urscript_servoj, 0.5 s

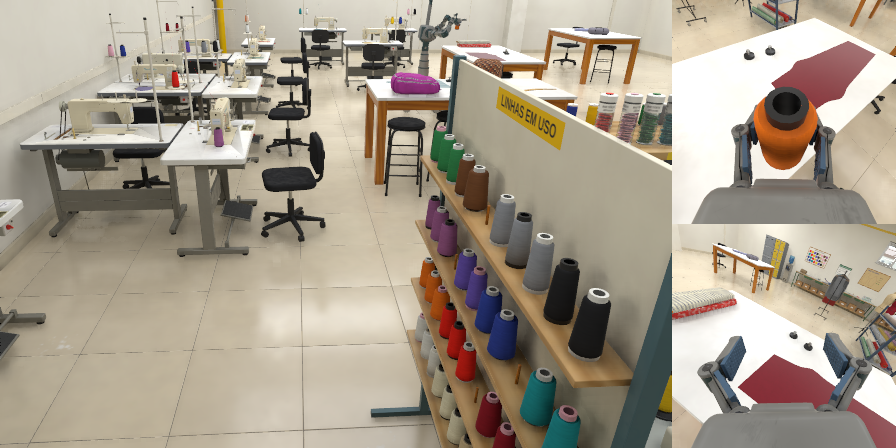R joints 102 64 -60 129 59 -47 30, 502 -150 541, 83 55 -5, 53 -77 36, 96. L joints 90 60 -44 131 75 -73 41, 478 170 464, 78 -46 -43, -51 -86 0, 51. Torso joints 304. Base. Camera -610 -8252 1119, -7 90 -43, 100 9 1
servoj([1.7756, 1.1201, -1.0493, 2.2584, 1.0260, -0.8171, 0.5209]) # right
rq_move(0) # right
servoj([1.5663, 1.0532, -0.7624, 2.2895, 1.3005, -1.2783, 0.7154]) # left
rq_move(120) # left
set_torso([0.304])
set_base([0.000, 0.000, 0.0000])

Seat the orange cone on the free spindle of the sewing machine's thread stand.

servoj([1.7690, 1.1166, -1.0212, 2.2771, 1.2884, -1.1234, 0.7391]) # right
servoj([1.5628, 1.0544, -0.7637, 2.2911, 1.2983, -1.2764, 0.7160]) # left
rq_move(146) # left
set_torso([0.306])
